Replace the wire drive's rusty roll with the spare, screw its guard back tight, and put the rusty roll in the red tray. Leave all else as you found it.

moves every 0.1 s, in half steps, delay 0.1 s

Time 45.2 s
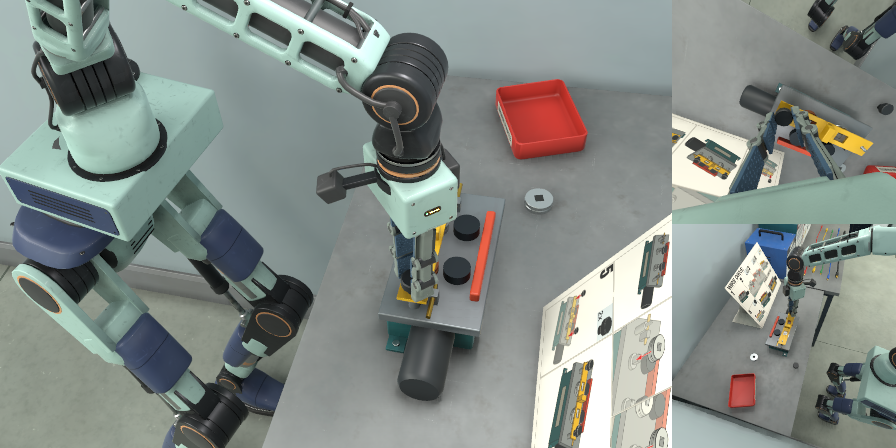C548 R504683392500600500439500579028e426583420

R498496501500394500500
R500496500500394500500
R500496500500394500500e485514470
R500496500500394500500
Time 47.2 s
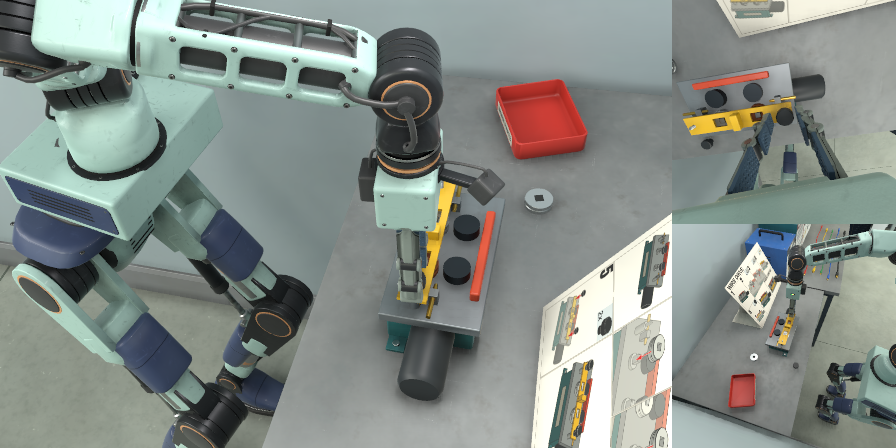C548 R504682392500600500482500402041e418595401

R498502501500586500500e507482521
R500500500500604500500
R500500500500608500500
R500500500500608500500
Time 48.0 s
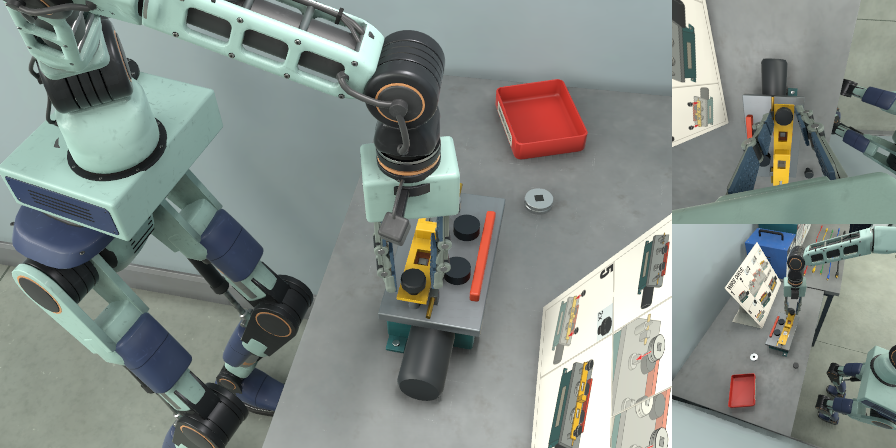C548 R504683392500600500401500517041e423586414

R500500500500606500500
R500500500500606500500
R500498500500606500500
R500500500500606500500
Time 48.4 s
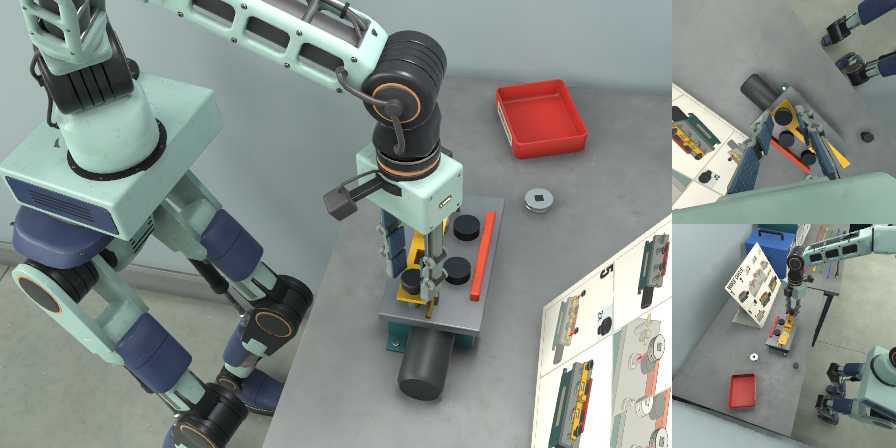C548 R504683392500600500445500584041e426583420

R500500500498606501500e511492519
R499500498500606500500
R499500498500606500500
R500500500500608500500
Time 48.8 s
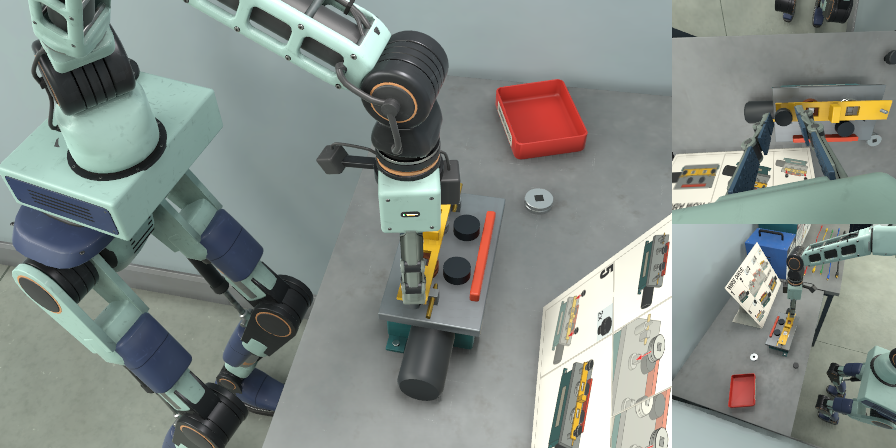C548 R504683392500600500523500597041e429581425

R501500502500606500500
R500500500500606500500
R500500500500608500500
R500500500500608500500
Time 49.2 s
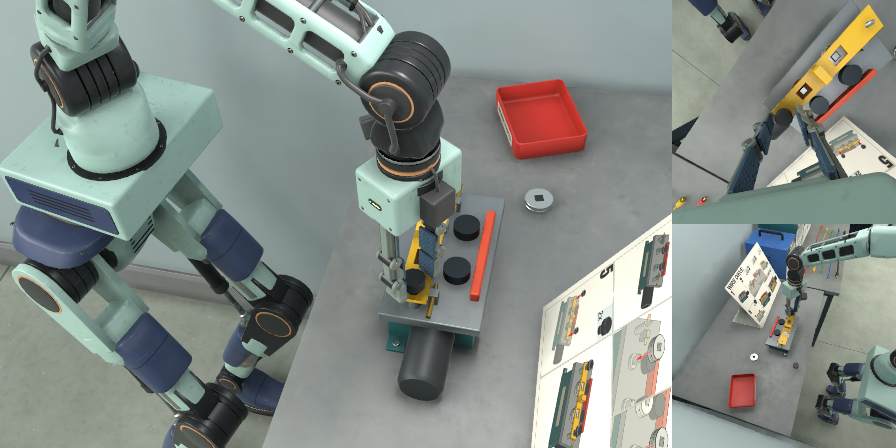C548 R504683392500600500587500549041e432580430

R500500500500606500500
R500500500500606500500e507498512
R500502500500606500500
R499502498500608500500
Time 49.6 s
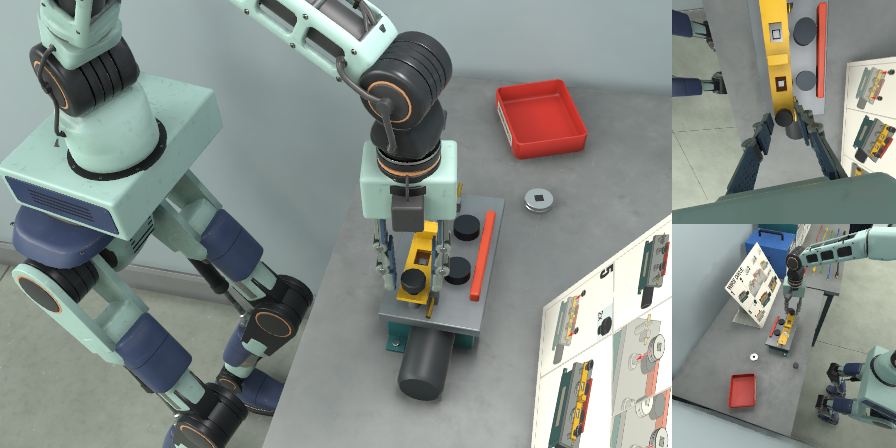C548 R504683392500600501595500470041e434579433

R500500500498606501500
R500498500498606501500
R500500500499608498500
R500500500499604498500
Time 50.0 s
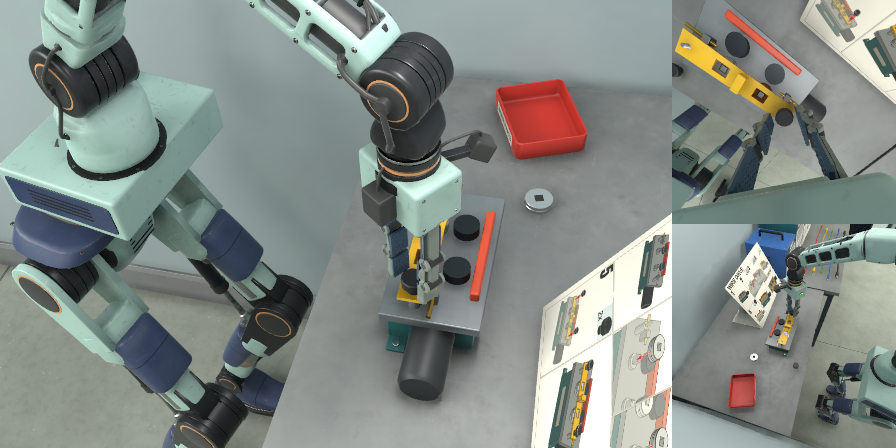C548 R504683392500600500543500410041e437579437

R500500500500608500500
R500500500500608500500e509502511
R500502500500600500500
R498500501500562500500
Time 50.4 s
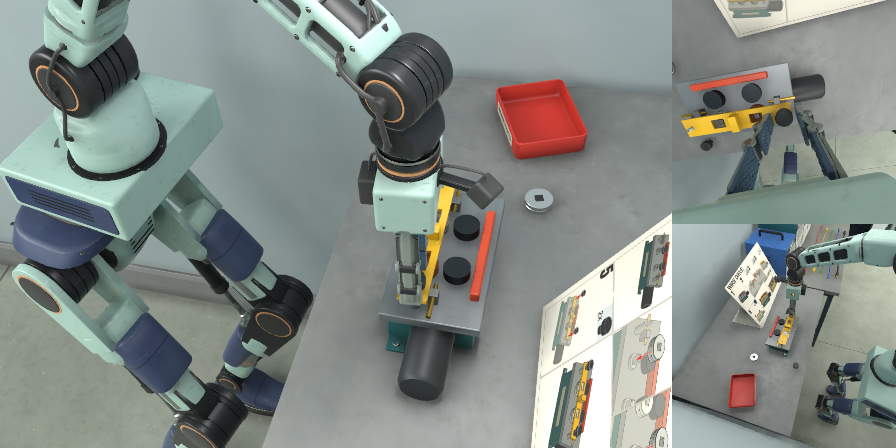C548 R504683392500600500466500406041e439579440

hold
R500500500
R500500500500500500460
hold
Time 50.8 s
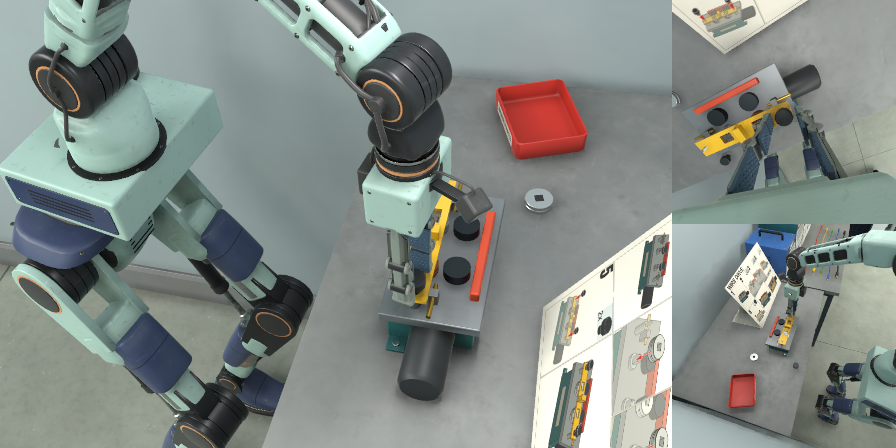C548 R504683392500600500457500410040e439579441

R500500500
hold
hold
hold
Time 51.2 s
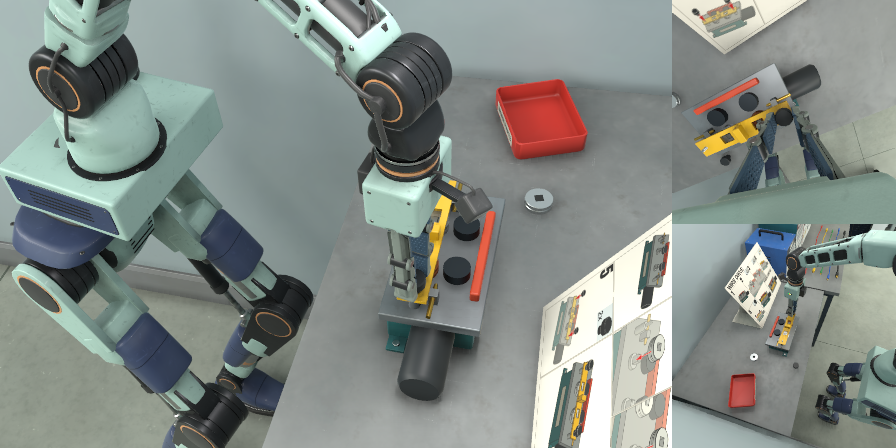C548 R504683392500600500457500410029e439579441

hold
hold
R500500500500454500500
R500500500500408500500
R500500500500394500500
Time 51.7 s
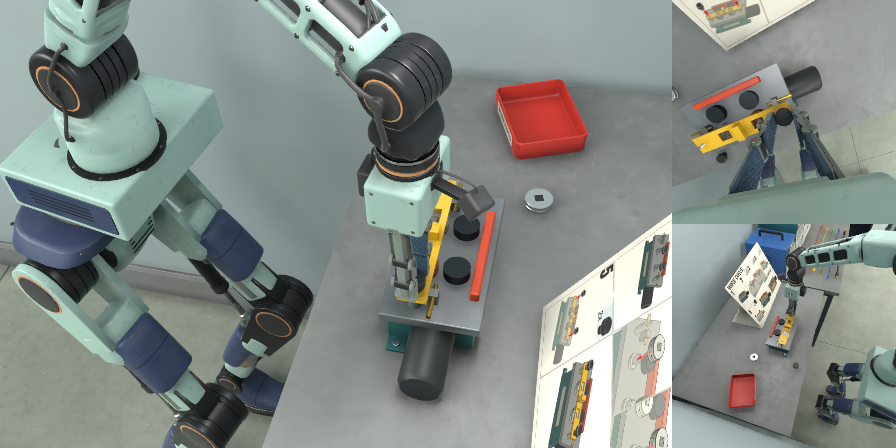C548 R504683392500600500480500402029e438579440

R500500500500394500500
R500500500500394500500
R501500502500394500500
R501498502500394500500e487500480
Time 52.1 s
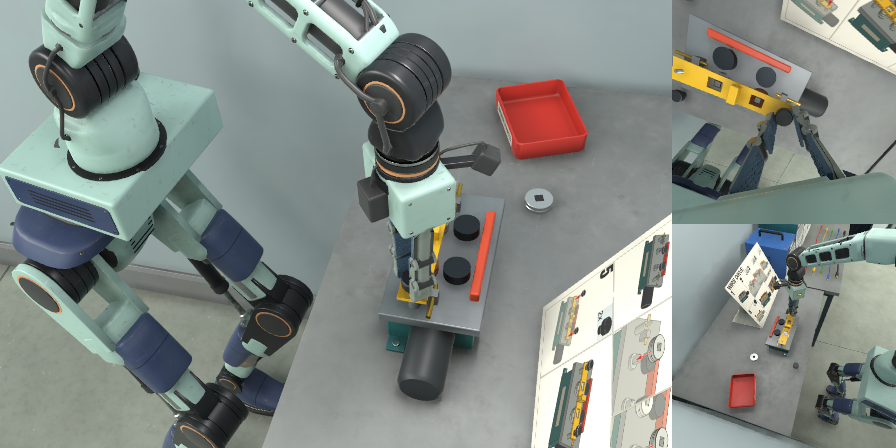C548 R504683392500600500558500419029e436579436

R501498502500394500500
R501498502500394500500
R501498502500392500500
R501498502500392500500
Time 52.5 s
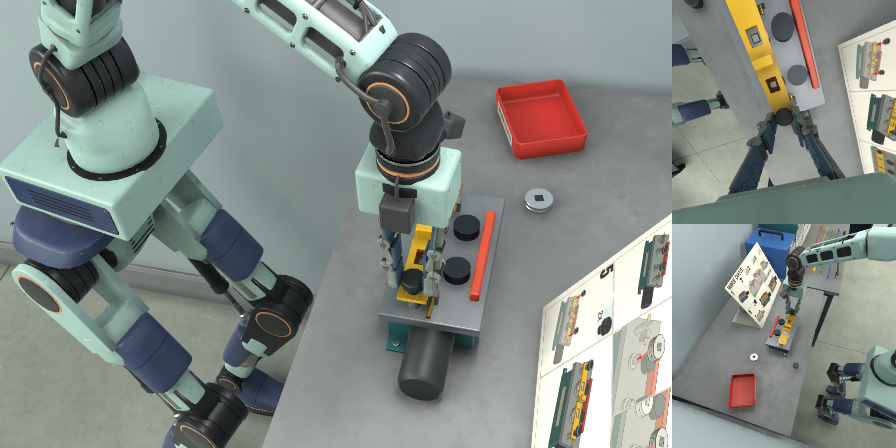C548 R504683392500600500599500487029e434579432

R501498502500394500500
R499498503500392500500e486504478
R499498503500392500500
R499496503500392500500
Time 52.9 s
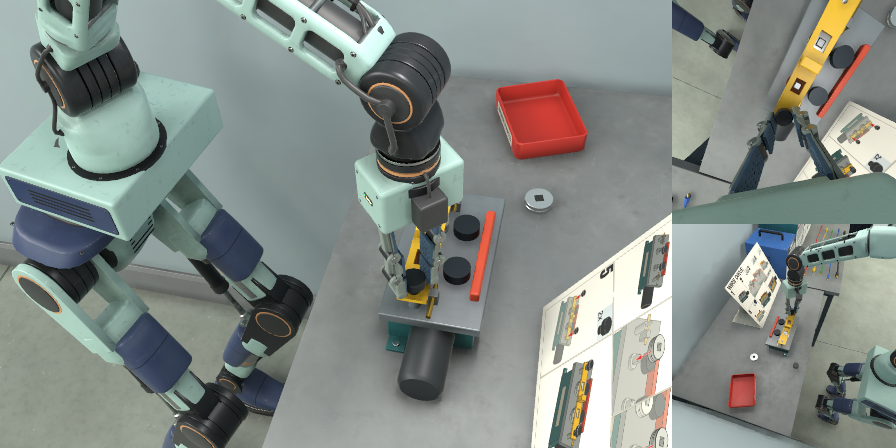C548 R504683392500600500578500563029e431580428

R499496503500392500500
R499496503500392500500
R499496503498392501500
R499496503498394501500e484508474
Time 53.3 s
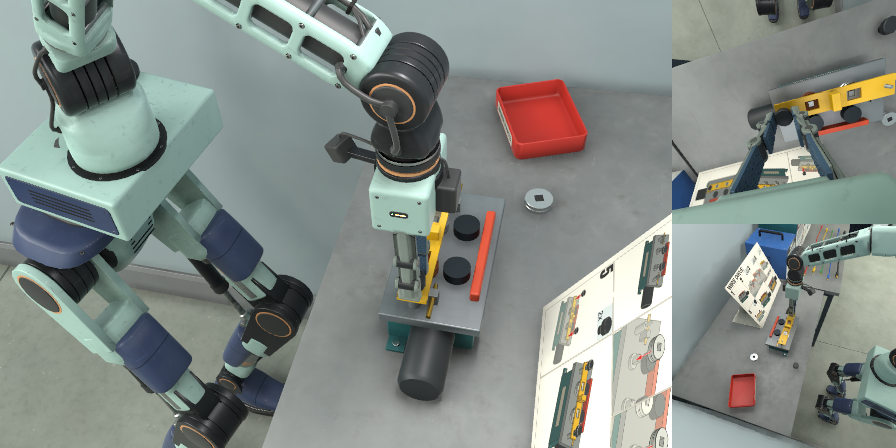C548 R504683392500600500507500600029e428581424

R498496501500394500500
R498496501500392500500
R498496501500392500500
R500496500500392500500
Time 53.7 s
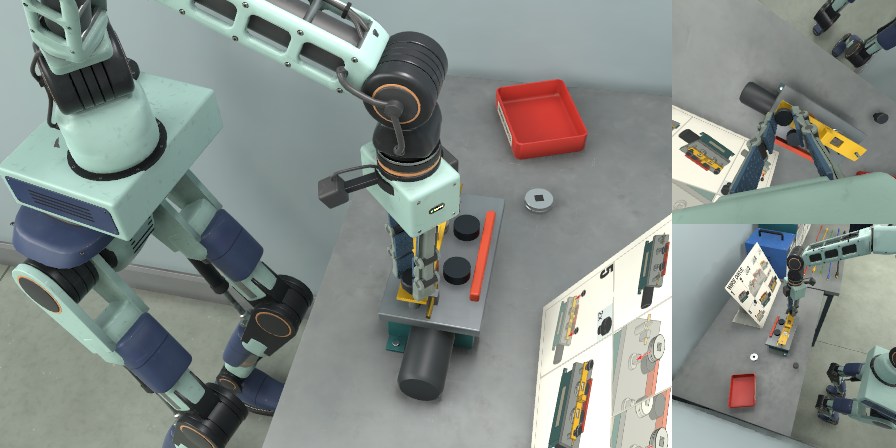C548 R504683392500600500431500572029e425584418

R500494500500396500500
R500494500500394500500
R500494500500394500500e485518470
R501494502500392500500
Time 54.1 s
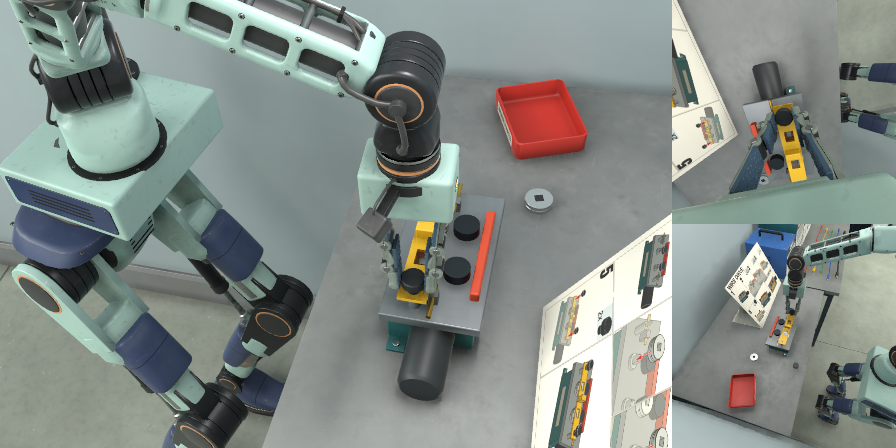C548 R504683392500600500400500500029e422587412

R501494502500392500500
R501494502500394500500
R501494502500394500500
R501494502500392500500e489528465
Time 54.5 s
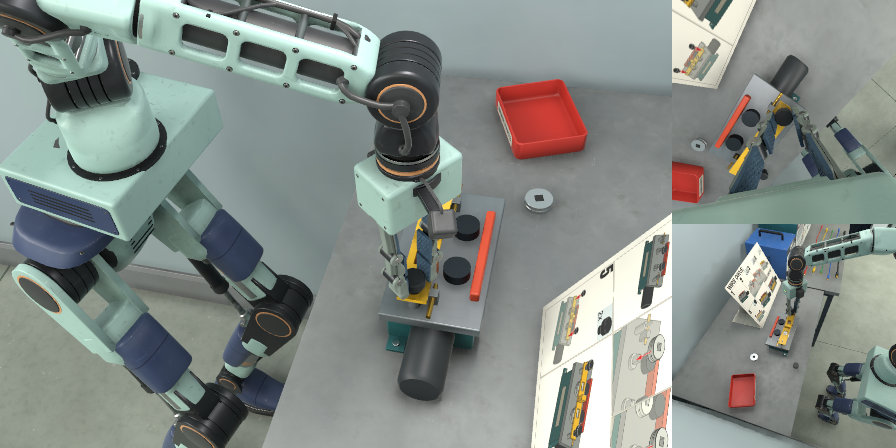C548 R504683392500600500432500426029e419592405

R501492502500402500500
R501492502500440500500
R503492501500480500500
hold
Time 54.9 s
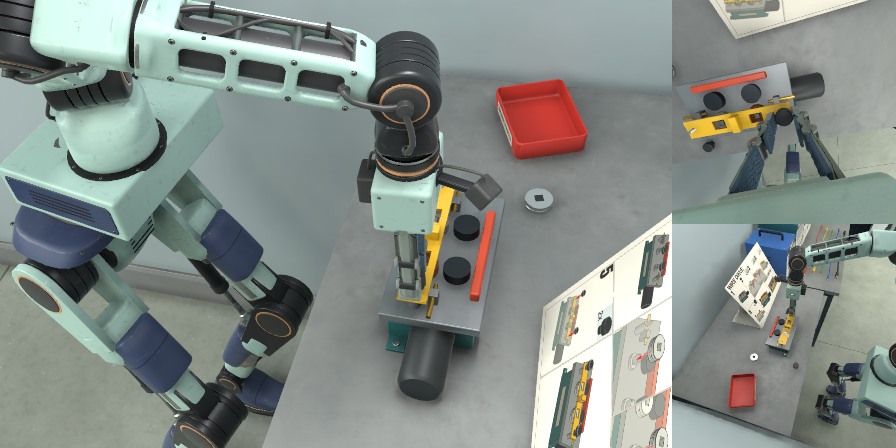C548 R504683392500600500483500401029e418596401

hold
R502492504500500500515
R501492502500500500512
hold
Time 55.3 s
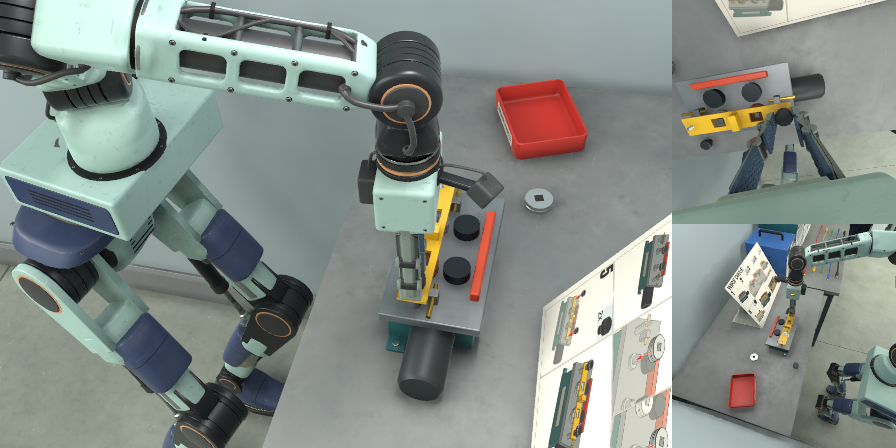C548 R504682392500600500484500401036e418595401

hold
R500504500500524500500
R500504500500568500500
R500502500500598500500e509480525
